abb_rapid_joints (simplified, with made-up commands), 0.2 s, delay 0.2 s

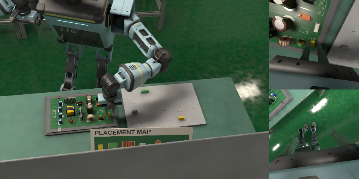R joints 132 43 -59 130 -53 112 -82, 299 -180 1134, 0 0 -100, 0 -100 0, 110. L joints 106 51 -76 99 -96 96 -112, 527 292 913, 0 0 -100, -38 93 0, 24. Torso joints 400. Base. Camera 1500 529 2267, -64 -8 -76, -19 98 6
T_ROB_R: MoveAbsJ [131.8,42.7,-59.1,130.5,-53.2,111.6,-82.0], v10, fine, tool0;
T_ROB_R: g_MoveTo 110.0;
T_ROB_L: MoveAbsJ [105.8,51.0,-76.0,98.5,-96.4,96.1,-111.6], v10, fine, tool0;
T_ROB_L: g_MoveTo 23.7;
Set_torso [399.9];
Set_base [0.0,0.0,0.0];

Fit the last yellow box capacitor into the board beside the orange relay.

T_ROB_L: MoveAbsJ [104.4,61.6,-73.5,98.9,-95.4,96.0,-101.2], v300, fine, tool0;
Set_base [0.2,-0.1,0.0];
